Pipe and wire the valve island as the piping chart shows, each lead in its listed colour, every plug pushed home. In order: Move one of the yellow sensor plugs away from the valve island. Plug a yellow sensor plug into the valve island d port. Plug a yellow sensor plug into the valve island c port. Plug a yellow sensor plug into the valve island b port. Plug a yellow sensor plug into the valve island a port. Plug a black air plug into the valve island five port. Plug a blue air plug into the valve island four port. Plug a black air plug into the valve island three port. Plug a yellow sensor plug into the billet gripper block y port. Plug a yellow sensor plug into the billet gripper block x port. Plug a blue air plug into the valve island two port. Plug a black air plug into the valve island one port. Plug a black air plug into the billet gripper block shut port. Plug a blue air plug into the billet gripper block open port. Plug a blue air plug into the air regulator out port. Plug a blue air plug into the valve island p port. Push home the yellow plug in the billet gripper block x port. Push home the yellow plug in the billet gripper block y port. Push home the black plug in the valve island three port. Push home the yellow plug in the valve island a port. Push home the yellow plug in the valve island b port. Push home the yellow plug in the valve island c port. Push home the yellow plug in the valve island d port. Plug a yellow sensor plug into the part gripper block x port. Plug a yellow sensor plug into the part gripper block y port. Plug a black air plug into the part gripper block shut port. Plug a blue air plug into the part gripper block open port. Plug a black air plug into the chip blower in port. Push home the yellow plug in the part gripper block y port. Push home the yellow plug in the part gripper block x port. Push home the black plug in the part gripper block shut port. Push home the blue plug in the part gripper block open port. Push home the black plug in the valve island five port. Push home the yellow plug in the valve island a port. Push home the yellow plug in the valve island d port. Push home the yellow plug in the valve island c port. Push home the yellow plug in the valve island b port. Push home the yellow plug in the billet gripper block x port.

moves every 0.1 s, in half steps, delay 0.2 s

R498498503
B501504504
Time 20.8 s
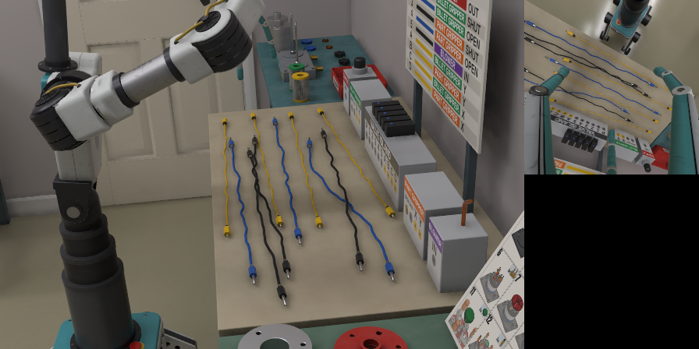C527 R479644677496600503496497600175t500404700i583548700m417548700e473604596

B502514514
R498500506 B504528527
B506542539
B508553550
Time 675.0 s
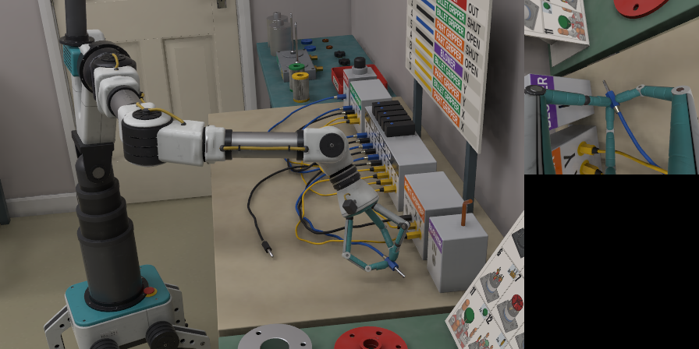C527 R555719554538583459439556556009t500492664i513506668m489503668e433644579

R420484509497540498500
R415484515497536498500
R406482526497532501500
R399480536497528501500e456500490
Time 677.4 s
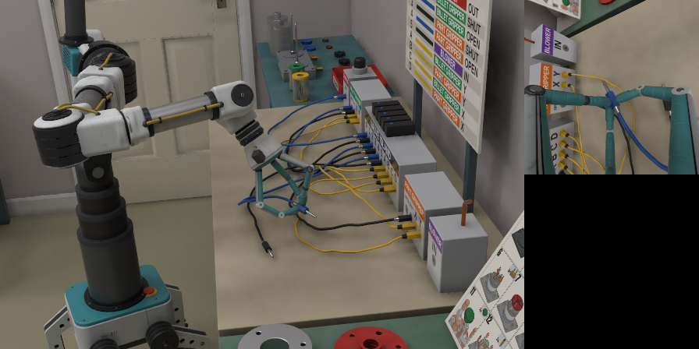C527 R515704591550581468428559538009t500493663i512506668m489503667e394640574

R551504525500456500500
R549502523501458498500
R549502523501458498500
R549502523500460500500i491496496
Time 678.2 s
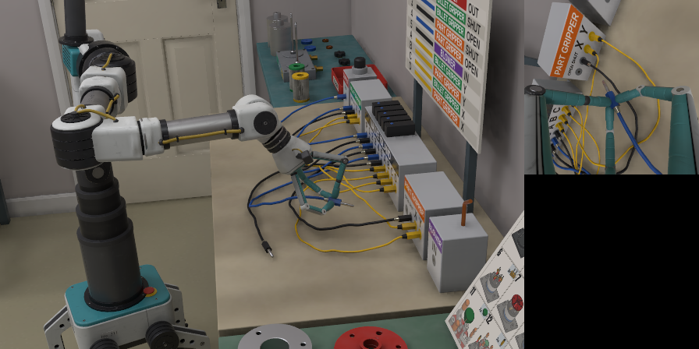C527 R534706602558581496419558498009t500493663i512507668m489503668e403642574

R528510512466482497500e541502503
R526512508462484496500e543502505
R524512507461486498500i492496496e544502506
R526512508459486497500
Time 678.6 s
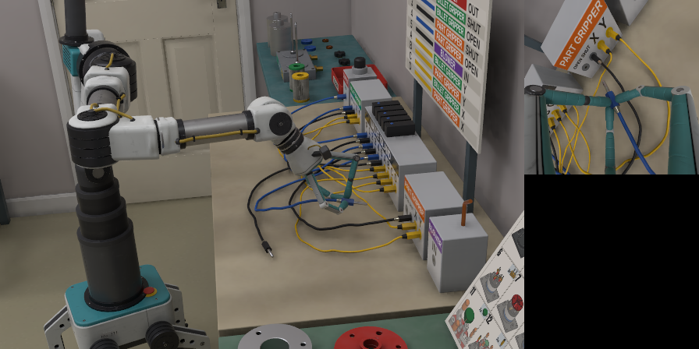C527 R541708604560580494421557477009t500493663i512507668m489503668e411642574

R526512508461486498500m507499496
R526512508459486497500i492497496
R526512505461488498500
R526512508461488498500
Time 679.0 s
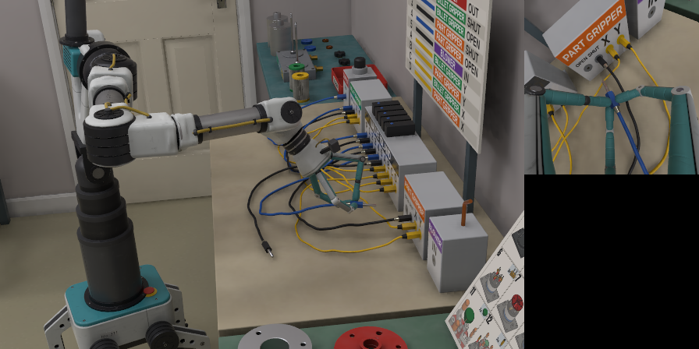C527 R546710605562576481425551457009t500493663i512506668m489503668e418642576

R530514508465490498500
R533514508471490497500
R534516506479494498500
R531516504486496500500
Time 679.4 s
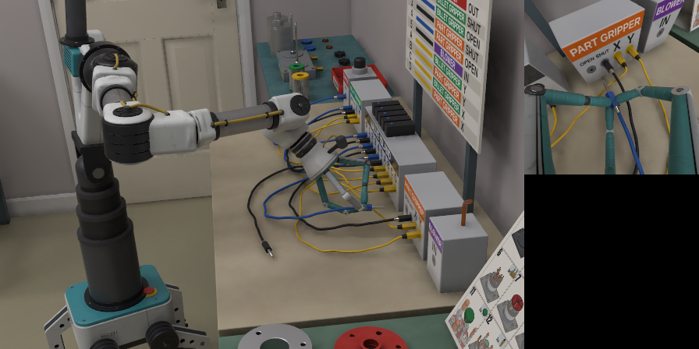C527 R551713605565569469430540441009t500493663i512507668m489503668e427642577

R526514505493498500500
R517508504m508499496
R508502503
R502498501
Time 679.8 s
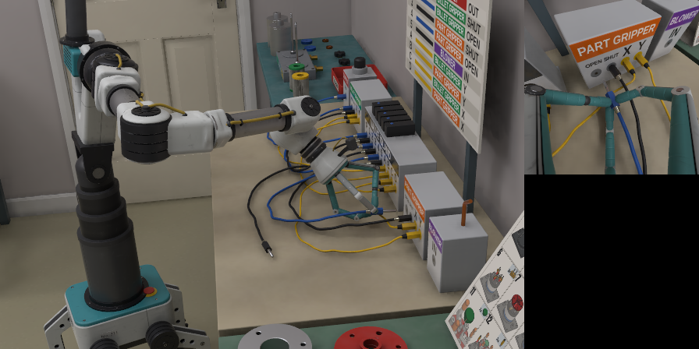C527 R557716605566565464432533435009t500493663i512507668m488503668e434643580

hold
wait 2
R500496500497498501500
R502496501494496501500
R504496501492492502500
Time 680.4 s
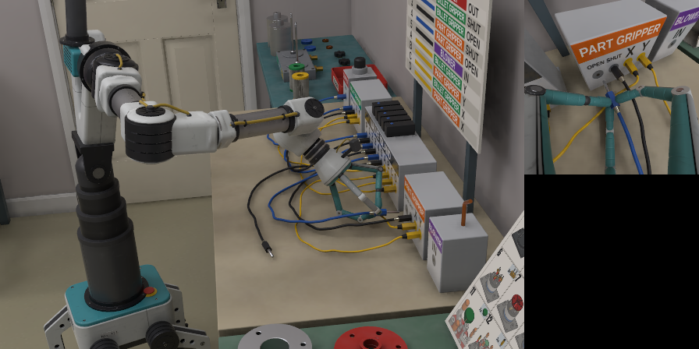C527 R559717605567565464432534435009t500493663i512507668m489503668e435644580

R506494502489490502500
R507494500491490503500
R508494503492492502500t500501501i491495495m509499495
R506496502
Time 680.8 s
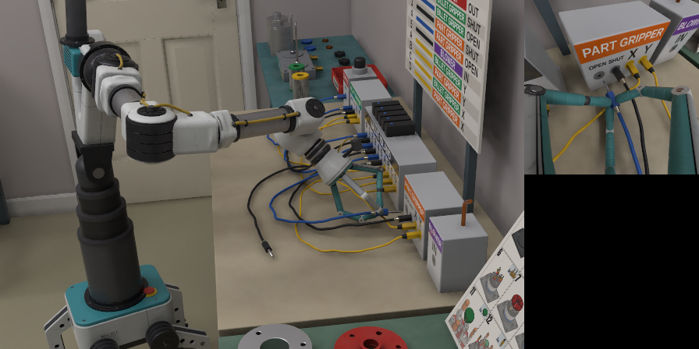C527 R560717605568564464434530431009t500493663i512507668m489503668e436644580

hold
hold
Ri491496496m508499496
Ri492496496
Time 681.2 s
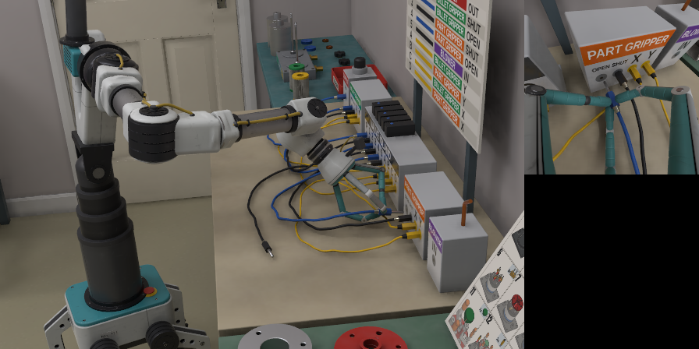C527 R561716605568564464437527428009t500493664i512506668m489503668e437644581

Rt500500501
Ri493496497m507500497
hold
Rt500500501i493497497
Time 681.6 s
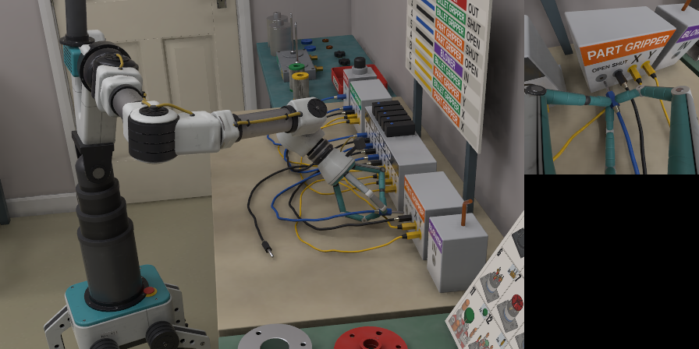C527 R562716605568564464437527428009t500492664i512506668m489503668e437644581

hold
R499496502501498498500t500499501i494498498m506500498
R498496503502496494500
R496498502502494489500i495498498m505501498
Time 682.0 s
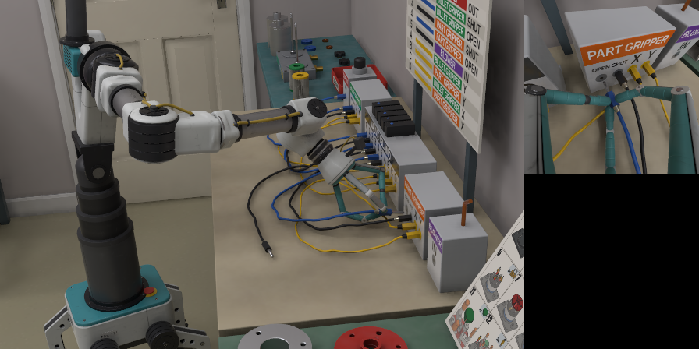C527 R562716605568563464437527428010t500492666i512506668m488503668e437644581

R498498503503494485500
R499498502503494485500t500499501m504501498
R501496503i496499498
R501496503501496496500
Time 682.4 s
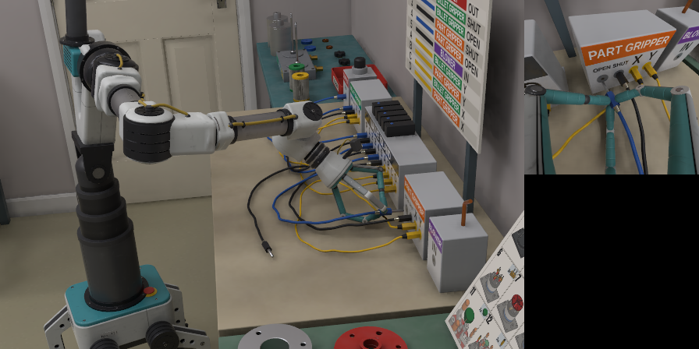C527 R562716606573560467441532426010t500491666i512506668m488504669e435643580

R501496503
hold
hold
R499496497t500501499i494498497m506499497
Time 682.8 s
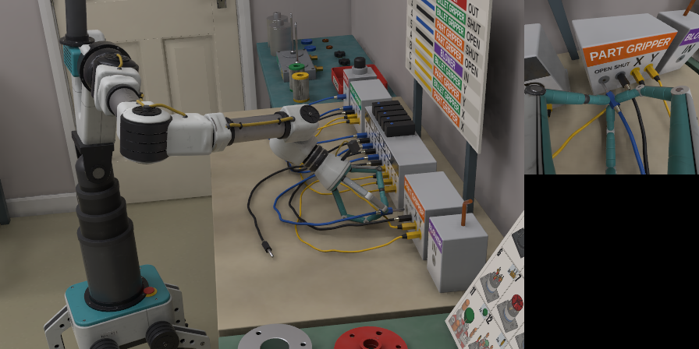C527 R563716606576557469443534425011t500490667i512506668m488504669e433643579

R501494496t500503498i493497496m507498496
R505494496i492497496m508498496
R508494498
R513494502503504499500i492496496
R514496504506506499500t500502499
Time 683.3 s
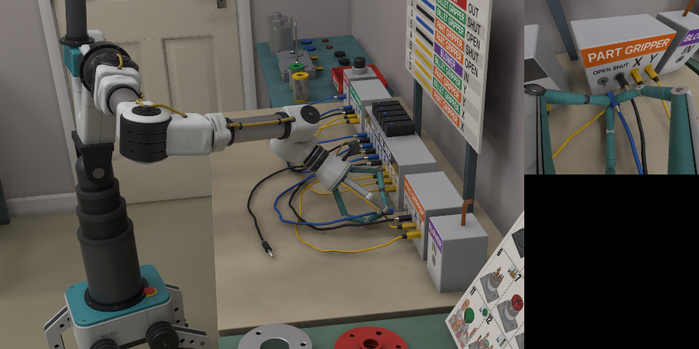C527 R563716605576558469443534425010t500491666i512506668m488504668e433643579

R514494507508510498500
R513496506510512499500
R510494507510512499500
R510494507508510498500
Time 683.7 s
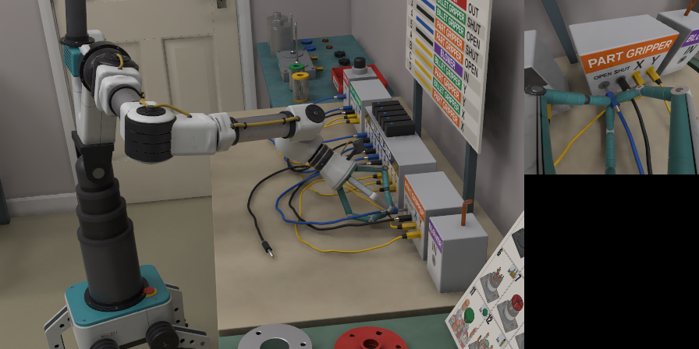C527 R566716606575558468441536428010t500492665i512506668m488504668e436644580

R508496506506506499500
hold
hold
hold
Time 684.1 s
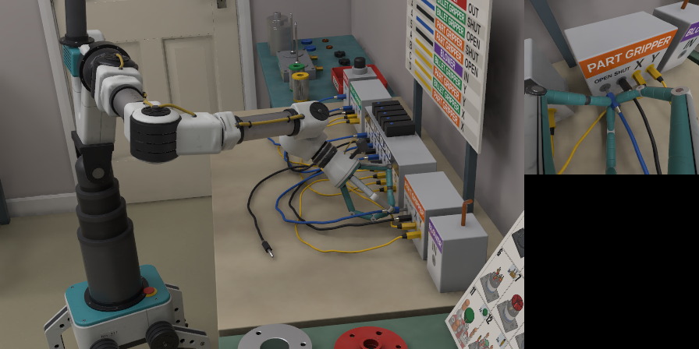C527 R567715606573560467437540433009t500493665i512507668m488505668e438644581

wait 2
R501496503t500499501i494496497m506498497
R498496503t500496502i498498498m502500498
R498496503501502498500t500492503i502501499m498503499
R496498502505502496500t500493502
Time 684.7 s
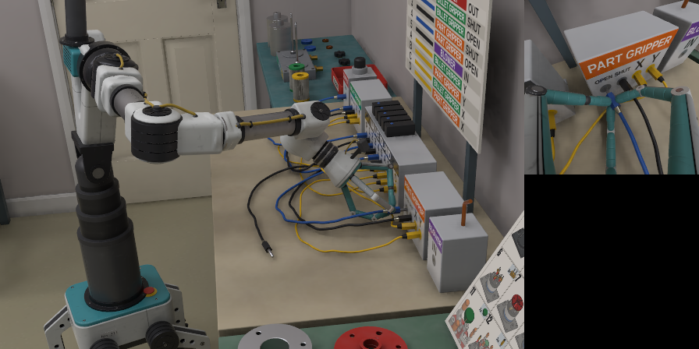C527 R567715606573560467437540434010t500493665i512507668m488505668e438644581

R495498504511504491500i502501500m498503500
R494498501520506485500
R494496501527508477500
R496496499529510474500
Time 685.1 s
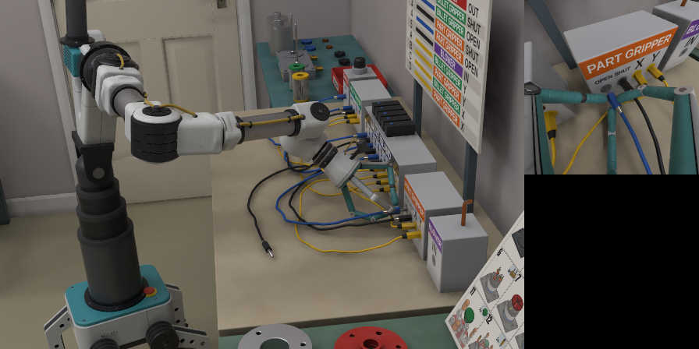C527 R567716606574559468437544436018t500485668i514508668m487509667e438644581

R496496502529510474500
R496496502526510476500t500502500i497499500m501497500
R498496503518506483500t500502499i497498499m501497499
R498496503511504491500t500506497i493496496m506495497
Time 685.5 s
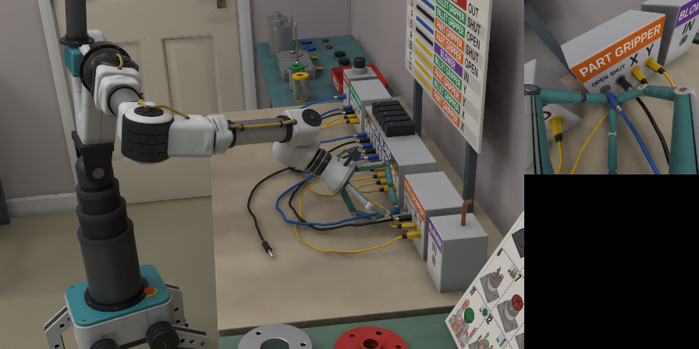C527 R567715606580553473441562448019t500485668i514508668m487510667e434643579

R499496502t500510494i488493493m511492494
Rm510493494
Rt500496503i498501500m500500501
Rt500497503i496501499m502499500
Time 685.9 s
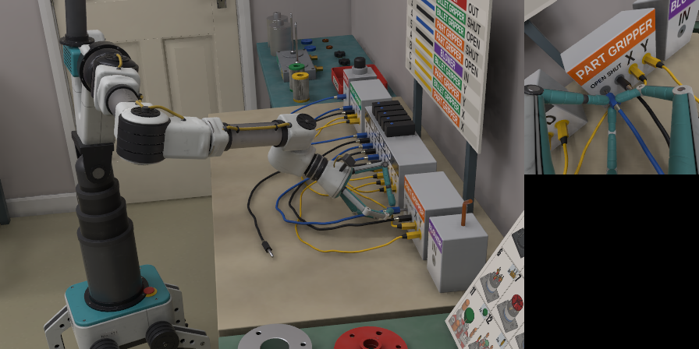C527 R567714606583550475445570456011t500491664i513505667m489507666e432643579

Rt500504499i488496494m510494495
Rt500514491i481491488m518489488
Rt500515490i478489486m521488486
Rt500512492m520489487
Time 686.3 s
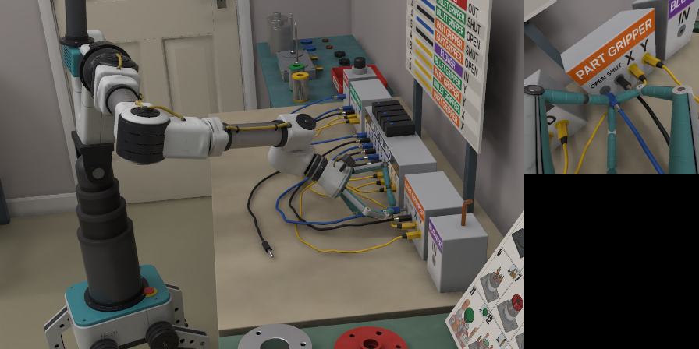C527 R567714606583549475445571456012t500491665i513506667m489507667e432643579

Rt500508496i479491487m519490488
Rt500505499i480493489m518491489
Ri481495490m517491490
Rt500502501i483497492m515492491
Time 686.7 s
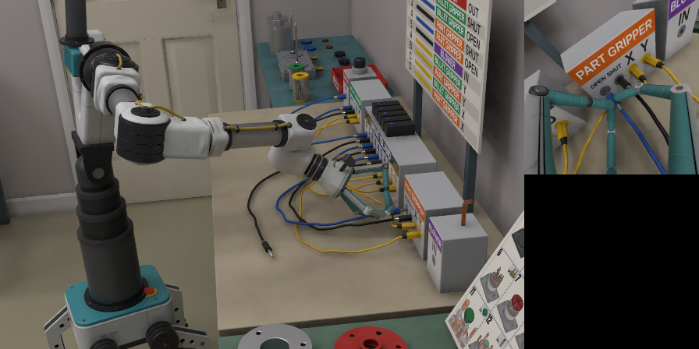C527 R568714606583549475445570456005t500499659i514502667m489505667e432643579

Rt500501502i484497493m513492492
Rt500499502i486498494m512493493
Rt500498503i487499495m510494494
Rt500498503i489500496m509495495
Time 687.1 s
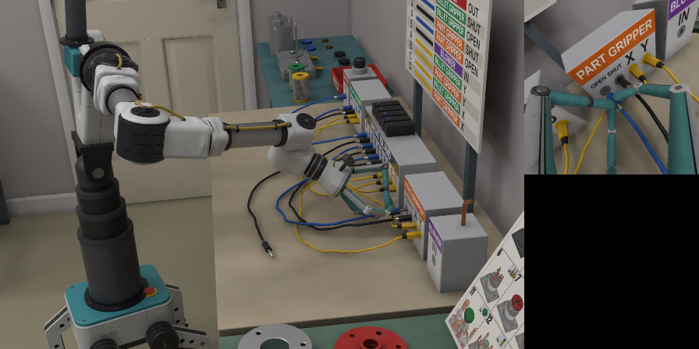C527 R567714607583549475445570456004t500499660i513501667m490506668e432643579

Rt500498503i491501497m508496496
Rt500498502i492500497
Rt500497502i493501498m506497497
Rt500494502i496502499m503499498
R499498502t500493502i498503500m501500499
Rt500494502i499504501m500500499
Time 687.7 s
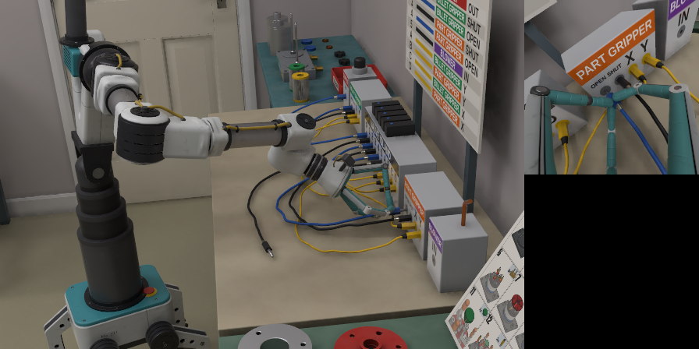C527 R567714607583549475445570456007t500496665i513501667m489506668e432643579

R496498499t500493501i501507501m497502499
R493498500i501507500m496501499
R489500498i500507499
R487502498i500504500m497500500
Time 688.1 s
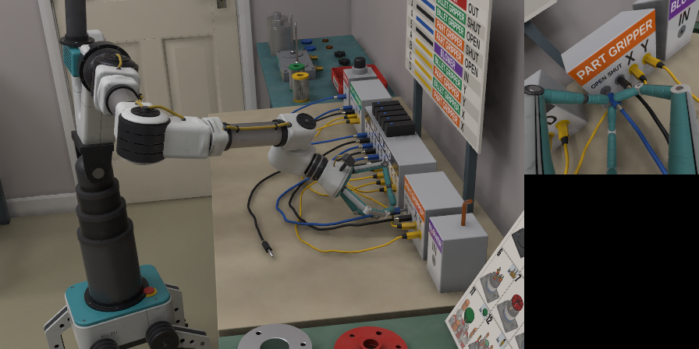C527 R568714607583549475445570456014t500487667i514504668m489507668e432643579

Ri499500500
R493500500i500498500m498500501
Ri500497500
Rt500503500i499498500m501499501
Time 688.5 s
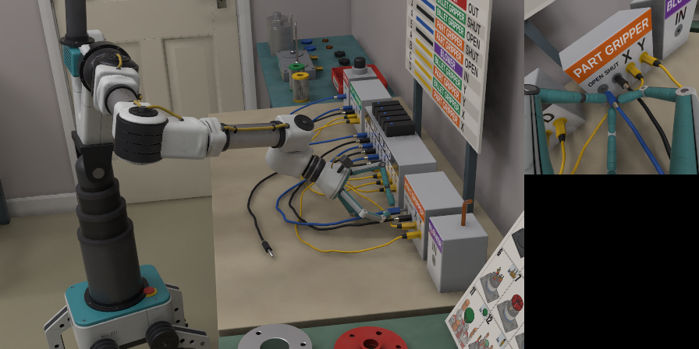C527 R566715606583549475445570456020t500484667i514511668m486509667e431643579

Rt500502499i498498499m502499499
Rt500507496i492495495m508495495
Rt500501500i499500500m500499500
Rt500503499i497498499m503498499
Rt500502500i496498499m504498500
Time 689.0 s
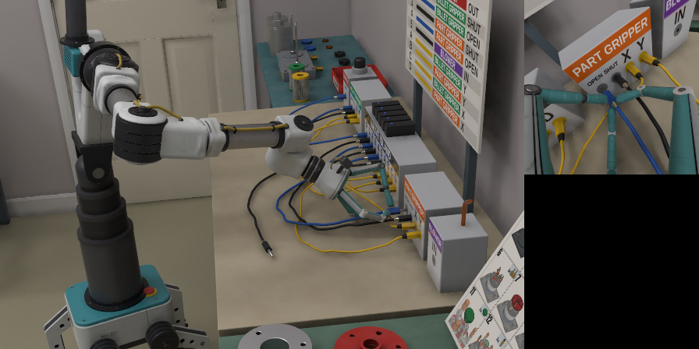C527 R566715606583549475445570456014t500487666i512507666m488507666e431643579

Rm504498499
Rt500502499i495498498
R499498502t500503499i494497498m505497498
Ri493497497m506497497
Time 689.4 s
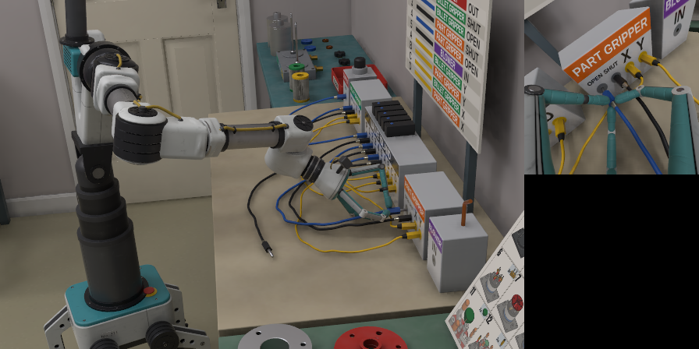C527 R566715606583549475445570456011t500490665i511506666m489506666e431643579

Rt500504499i493496497m507496497
Rt500505498i492496496m508496496
Rt500506497i491495495m508495496
Ri490495495m509495496
Rt500506497i489494494m510494495
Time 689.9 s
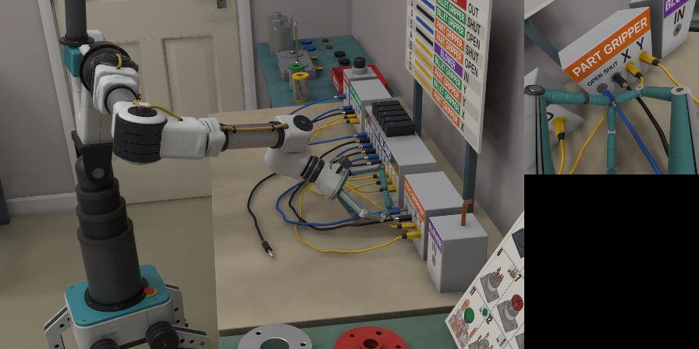C527 R566715606583549475445570456010t500490666i511506667m489506666e431643579

Rt500507497i488494494
Ri487494493m511493493
Rt500508496i486493493m512492493
hold
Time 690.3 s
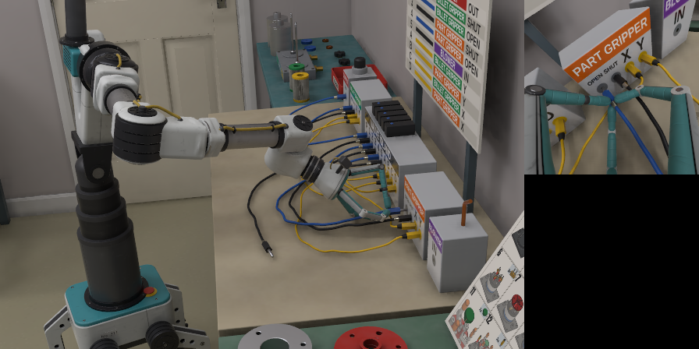C527 R566715606583549475445570456009t500492665i512505667m490507667e431643579

Rt500509495i485492491m514491491
R502496501t500509495i484492490
R502494501t500509495m515490490
R503494502t500510495i483492489m516490489
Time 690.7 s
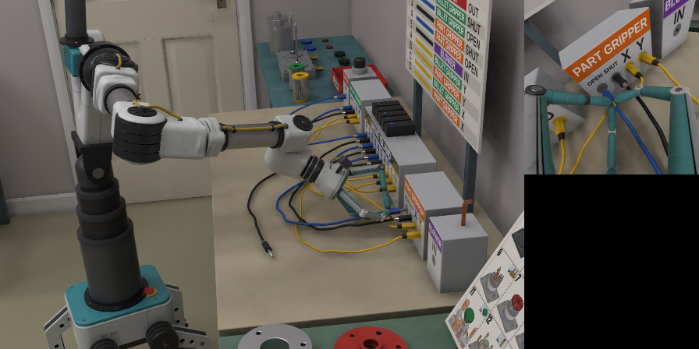C527 R565715606583549475445571456008t500493664i511505667m490507667e431643579

R506494502
R508494503t500508496i483492490
R511496502t500507497m516489490
R512496503i484492491m515490490
